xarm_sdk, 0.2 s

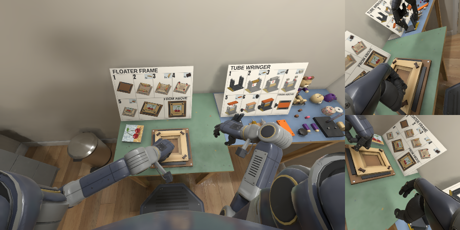R 345 -245 118, 0 0 -100, 82 58 -1, 38, tips 15 20 124, 24 73 125, 7 73 125, -10 40 66, -21 39 59. L 293 14 67, -1 0 -100, -74 67 1, 0, tips 21 -44 80, 17 -47 124, 6 -43 74, -10 -40 66, -22 -39 60. Base. Camera 102 -3 709, 55 -3 -84, -5 -100 0
right.set_servo_cartesian([344.8, -244.6, 117.7, -179.7, 0.0, 125.2])
right.set_gripper_position(337)
right.move_thumb(15.0, 20.2, 124.4)
right.move_index(23.9, 73.2, 125.4)
right.move_middle(6.5, 73.4, 125.3)
right.move_ring(-9.6, 40.1, 65.9)
right.move_little(-21.2, 38.8, 59.4)
left.set_servo_cartesian([293.5, 13.7, 67.1, 179.7, -0.1, -131.8])
left.set_gripper_position(0)
left.move_thumb(20.7, -44.4, 80.1)
left.move_index(17.4, -46.5, 124.0)
left.move_middle(5.8, -43.1, 74.5)
left.move_ring(-10.1, -40.5, 65.8)
left.move_little(-22.0, -38.7, 59.6)
base.move(0.0, 0.0, 0.0)

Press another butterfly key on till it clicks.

right.set_servo_cartesian([345.1, -245.0, 117.1, -179.7, -0.1, 125.2])
right.move_thumb(14.9, 20.3, 124.4)
right.move_index(23.9, 73.4, 125.4)
right.move_middle(6.5, 74.2, 125.3)
right.move_ring(-9.7, 40.1, 65.9)
right.move_little(-21.1, 38.8, 59.5)
left.set_servo_cartesian([295.6, -27.5, 65.7, 179.8, 0.0, -131.9])
left.move_thumb(20.7, -44.6, 80.2)
left.move_index(16.8, -48.4, 124.3)
left.move_middle(5.9, -43.6, 74.9)
left.move_ring(-10.1, -40.5, 65.7)
left.move_little(-22.0, -38.7, 59.5)
base.move(-0.2, 0.2, 0.0)
